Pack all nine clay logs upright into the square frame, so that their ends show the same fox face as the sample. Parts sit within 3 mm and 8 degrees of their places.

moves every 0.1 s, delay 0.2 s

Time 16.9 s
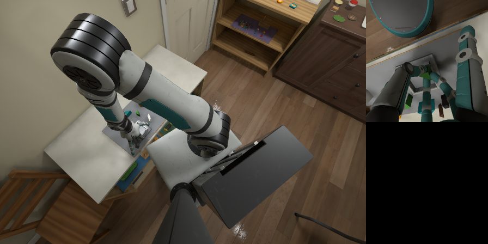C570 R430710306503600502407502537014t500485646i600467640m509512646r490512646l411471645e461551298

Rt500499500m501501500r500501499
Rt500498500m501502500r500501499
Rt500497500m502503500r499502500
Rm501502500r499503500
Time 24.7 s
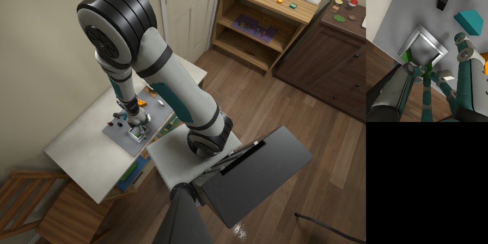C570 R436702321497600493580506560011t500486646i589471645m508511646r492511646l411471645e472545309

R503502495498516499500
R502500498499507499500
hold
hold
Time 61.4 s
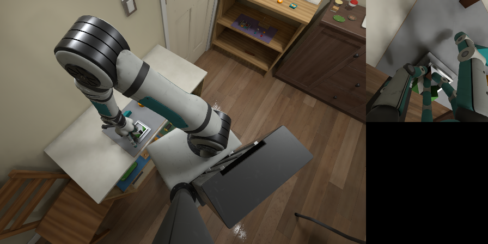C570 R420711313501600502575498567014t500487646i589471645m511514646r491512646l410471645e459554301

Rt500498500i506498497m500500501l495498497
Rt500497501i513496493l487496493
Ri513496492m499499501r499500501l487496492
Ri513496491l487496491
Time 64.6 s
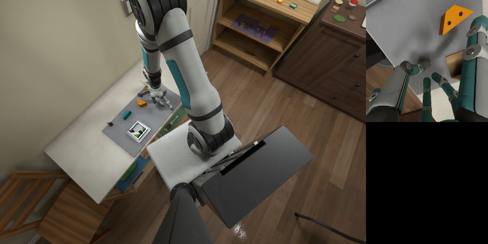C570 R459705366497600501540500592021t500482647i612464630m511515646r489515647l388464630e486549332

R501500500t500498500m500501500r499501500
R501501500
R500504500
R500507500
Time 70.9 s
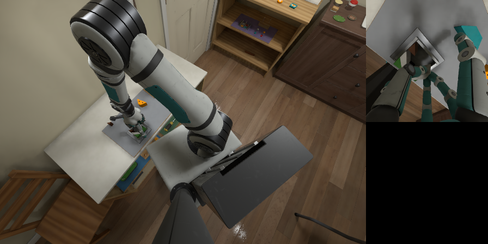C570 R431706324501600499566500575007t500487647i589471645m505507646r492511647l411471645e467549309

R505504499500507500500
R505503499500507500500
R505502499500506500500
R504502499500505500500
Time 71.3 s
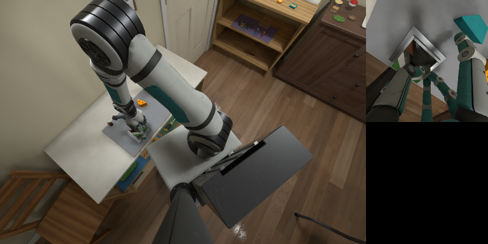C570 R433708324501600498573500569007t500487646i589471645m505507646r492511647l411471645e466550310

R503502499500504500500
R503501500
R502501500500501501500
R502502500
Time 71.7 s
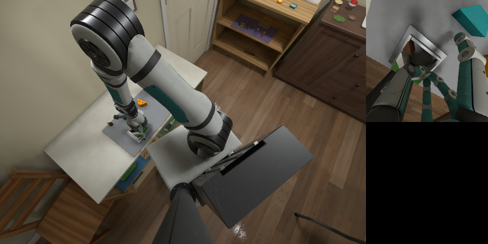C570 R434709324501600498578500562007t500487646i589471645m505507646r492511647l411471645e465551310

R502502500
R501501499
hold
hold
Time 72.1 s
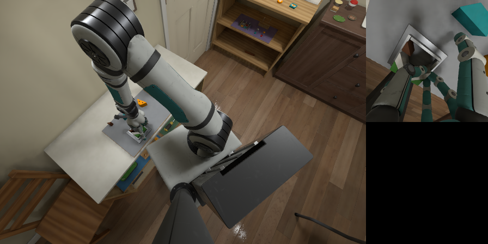C570 R434710324501600498579501562007t500487646i589471645m505507646r492510646l411471645e465551311

hold
Rt500504498m499498499r503495497
R502500500t500499500m500499500r500499500
Rm500501500r500501500
Rm500501500r499501500
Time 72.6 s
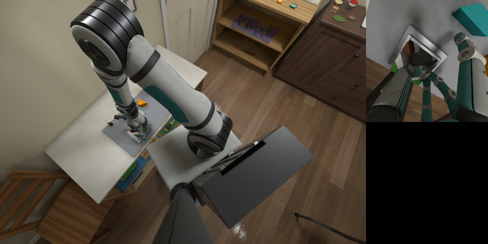C570 R434710324501600498579501562008t500486647i589471645m505507646r492510646l411471645e464551311

R501500500t500500499m501502500
R501500500t500499500r499501500
Rt500495500i502499499m503504500r497504500l498499499
Rt500494500i512496494m505507500r497504500l488496494
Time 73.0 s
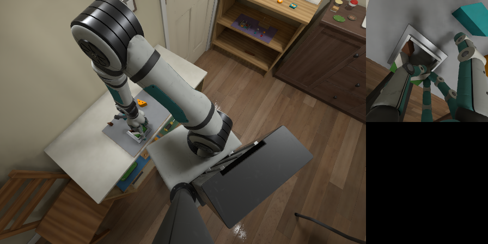C570 R434711324501600498579501562011t500485647i589471645m506508646r491512647l411471645e464551311

Ri516495491r498503500l484495491
Rt500499500i515495490l485495490
Rt500501500i511496492m502502501l489496492
Ri509497492l491497493
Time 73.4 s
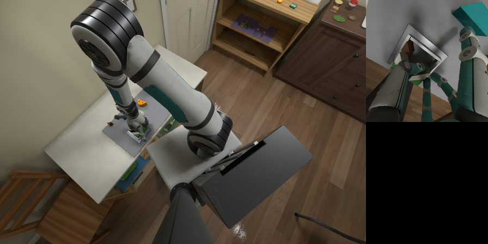C570 R434711324501600498579501562022t500479647i601467639m510514646r488515647l399467639e464552311

Rl494498495
Ri503499497l497499497
hold
hold
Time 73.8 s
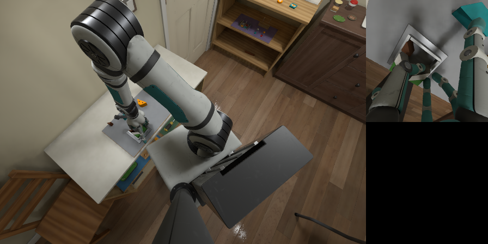C570 R434711324501600498579501562023t500480647i609464632m512516647r488515647l389464631e464552311

R501494499l497499497
R501487499500499500500i504499496
R498477500500496500500
R493469501500490500500
R484473501500479500500
R475483502500468500500
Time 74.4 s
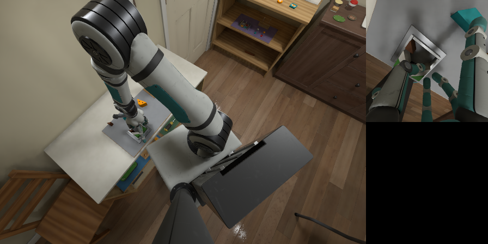C570 R434705324501600498577501564023t500480647i610464631m512516647r488515647l389464631e468548309

R468493502500460501500
R465498502500455501500
R464499503500454501500
R464499503500453501500
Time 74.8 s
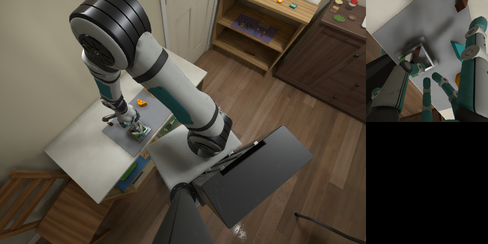C570 R423697324501600499541501591023t500480647i611464631m512516647r488516647l388464630e469546306

R465499502500453501500
R465499501500453501500
R465500501500453501500
R466503501500454501500
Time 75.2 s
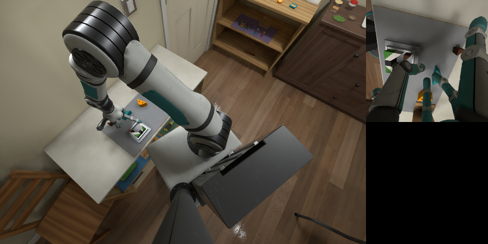C570 R407697325501600499471501596023t500480647i611464631m512516647r488516647l388464630e462551306

R467509502500456501500
R470513502500460501500
R478513501500469501500
R486511500501480501500
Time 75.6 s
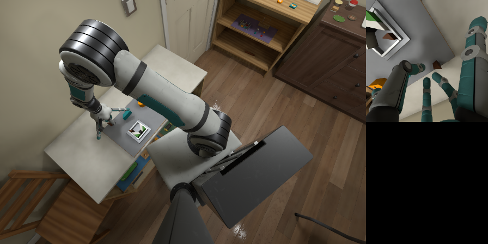C570 R391700326501600500416501554023t500480647i611464631m512516647r488516647l388464630e455560306

R494506500501490501500
R499501500
hold
R501499500500500500500
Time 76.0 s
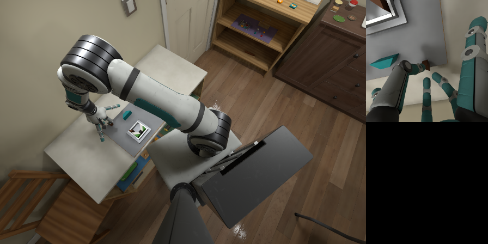C570 R384705326500600500403500523023t500480647i611464631m512516647r488516647l388464630e450566306

hold
hold
hold
R502500500
R502503500
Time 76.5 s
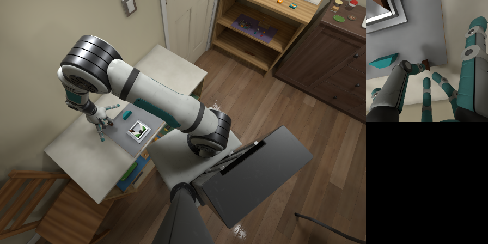C570 R384705326500600500403500523023t500480647i611464631m512516647r488516647l388464630e450567306

R502507499
R501510499
R501512499
R501512500
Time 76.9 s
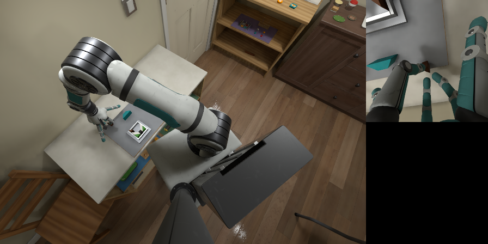C570 R384707326500600500403500523023t500480647i611464631m512516647r488516647l388464630e449568306

R501508500
R501504500
hold
hold
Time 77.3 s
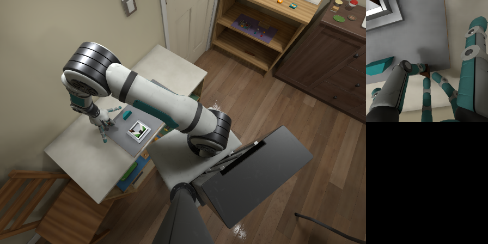C570 R384712326500600500403500523023t500480647i611464631m512516647r488516647l388464630e447571307

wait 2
Rt500502500i502499498m499499500r501499500l499500499
Rt500505500m497496500r503496500
hold
Rt500505500m497496500r503496500
Rt500505500m496496500r504496500
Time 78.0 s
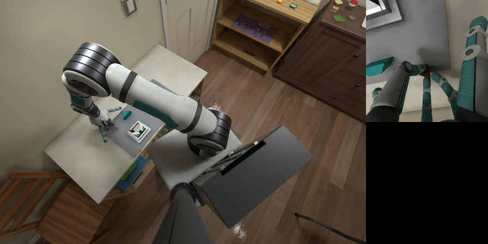C570 R384712326500600500403500523018t500483647i611464631m510514647r490514647l389464631e447572307

Rt500503500m496495500r504495500
Rt500502499m498498499r502498499
Rt500505496i500500499m497496496r503496496l499500499
Rt500509494i497501503m495495494r505494494l503501502
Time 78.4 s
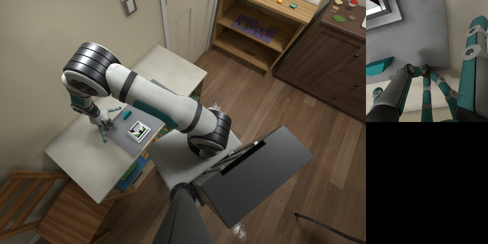C570 R384712326500600500403500523011t500486648i611464631m508511648r492511648l389464631e447572307

Rt500510494i494502505m495494495l506502505
Rt500508495i494502505l506502505
Rt500508496i494502505m495495497r505493496l504501503
Ri494502504l502500502
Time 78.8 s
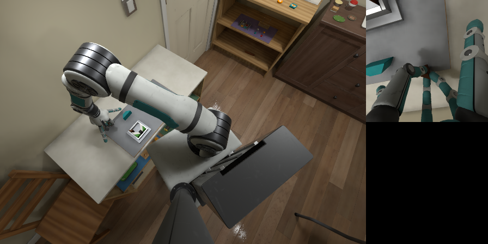C570 R384712326500600500403500523010t500487646i606465635m508510646r492511647l396466637e447572307

R501498500i496501503
hold
Ri501500499r506493495l502501501
Rt500507496l504501502
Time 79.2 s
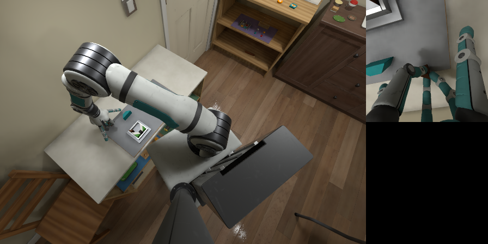C570 R384712326500600500403500523010t500488646i598468641m508510646r491511647l400467640e447572307

hold
Ri498501501m494496496l505502503
R502496500500499500500i496502503l505502503
R505491500500496501500
R513482499500489501500
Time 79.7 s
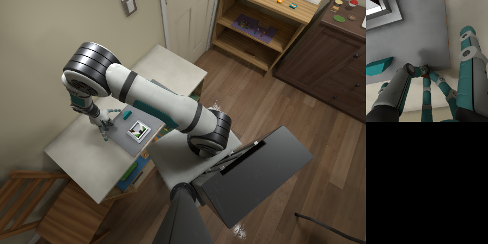C570 R384712326500600500403500523010t500488646i599468640m508510646r492511647l404468642e447572307

R525471498500480501500i500499500
R537469497500470501500
R547478497500462501500i502499498m494497497l501500500
R551489497500458501500i503499498r506492495
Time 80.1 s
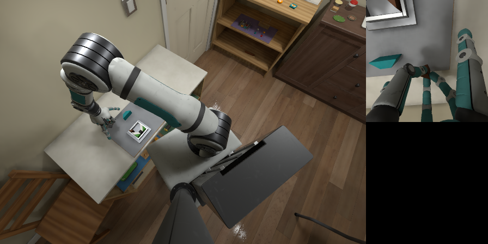C570 R389705326499600500400499505010t500488646i596469643m508510646r492511647l408470644e453563306

R551496497501457501500
R550499497501457501500i499501501l502501501
R549499497501459501500i500501500
R543499498501465500500
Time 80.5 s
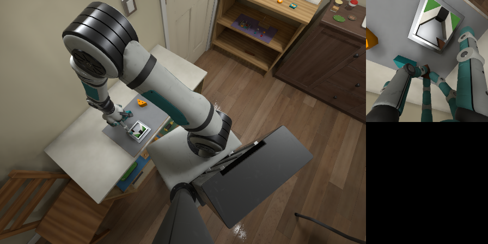C570 R410699325496600500415497447010t500488646i599467640m508510646r491511647l409470644e464550306

R531500498501474500500
R518500498501484500500i499500500
R508499499500493500500
R504499500i497500502
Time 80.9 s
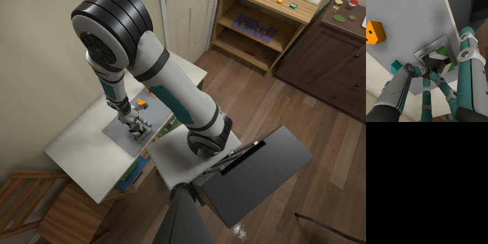C570 R428699324495600499454497412010t500488646i599469641m508510646r491511647l411471645e471545307

Ri496501502
hold
Ri499500501m494497497r507492494
Ri498501501
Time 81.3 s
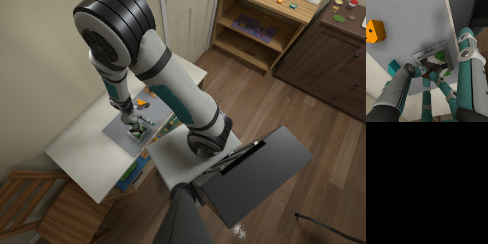C570 R430699324495600499459497409010t500488646i596469642m508510646r491511647l411471645e472544307

Ri499500500
Ri502500499
R501501500501499500500i500500499
R501504501501498500500
R501507501500498501500i499500500
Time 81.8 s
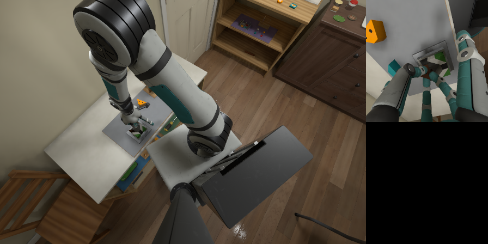C570 R430699324496600499459497409010t500488646i593470644m508510646r491511647l411471645e472544307

R501510501500498501500i496501502m494498497r508492494
R502511500
R501511500
R501510500
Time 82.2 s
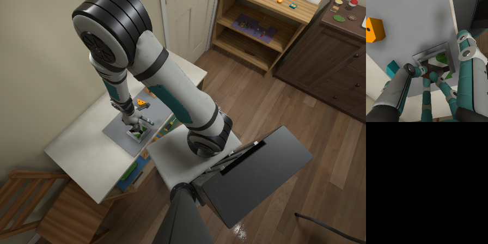C570 R429702324495600499461497408010t500488646i593470643m508510646r491511647l411471645e469546308

R502507501
R502505502
R502504502
R502504502
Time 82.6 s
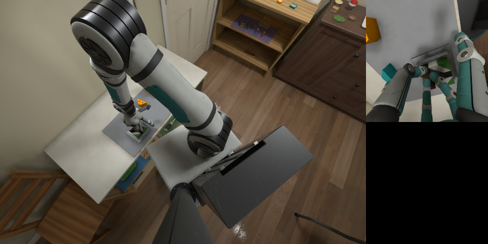C570 R430707325495600499462498407010t500488646i589471645m508510646r491511647l411471645e466549310

R502503501
R502503500
R502502500
R501502501
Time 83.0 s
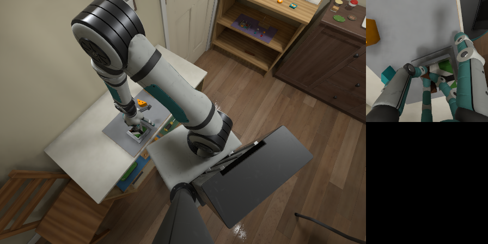C570 R430709326495600499462497408010t500488646i589471645m508510646r491511647l411471645e465551311

hold
R502500500
hold
hold
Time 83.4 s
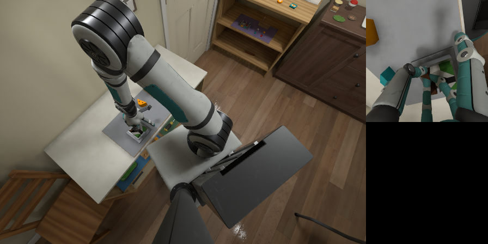C570 R430710326495600499462497408010t500488646i589471645m508510646r491511647l411471645e464552312

Rt499505498m495498498r507494495
Rt500502499m498499499r503498498
R501501500t500499500m500501500r499500500
hold
Rt500499500m500501500r500501500
Rt500499500m501501500r500501500
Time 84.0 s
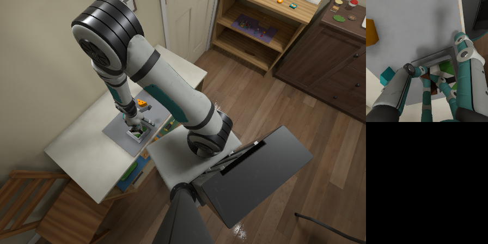C570 R430710326495600499462497408012t500487646i589471645m508511646r490512647l411471645e464552312

Rt500497500m502503500r499502500
Rt500496500m502503500r499503500
Rt500497500
Rt500498500i511497494l489497494
Rt500498500i515495491l485495491
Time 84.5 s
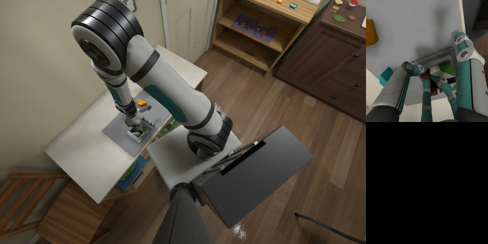C570 R430711326495600499462498408018t500484646i589471645m510514646r489514647l411471645e464552312

Ri515495491l482494488
R502498500i512496491l488496491
Rt500499500i510497492m500501500r500500499l491497492
Rt500500501i504499496
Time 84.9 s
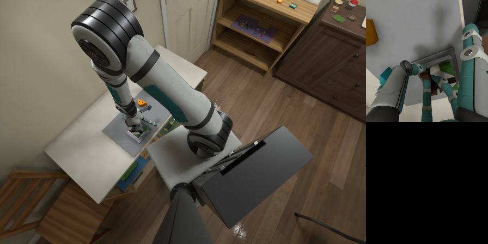C570 R430711326495600499462498408021t500482646i604466637m511515646r489516647l395466636e464552312

Rt500500501i506498494
Ri503499497l498499498
hold
R501495500
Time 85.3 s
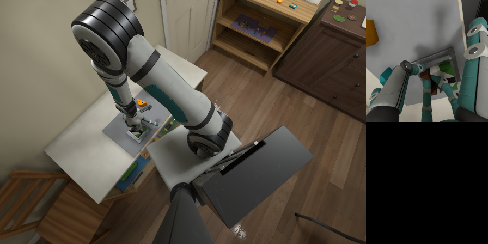C570 R430710326495600499462498408021t500481647i611464631m511515646r489515646l389464630e464552312

R500489500
R498477502500496500500l499500500
R494468505500490500500
R487472511501480499500i501500499
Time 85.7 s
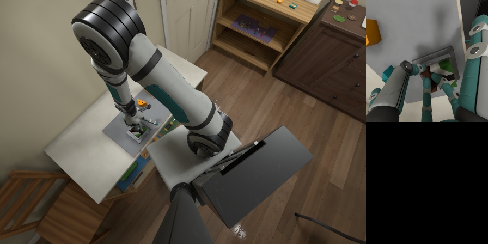C570 R430707326495600499463498407021t500481647i612464630m511515646r489515646l388463629e466550311

R480483516502469498500
R475494520501460498500
R471501522501455499500
R471509522501456499500
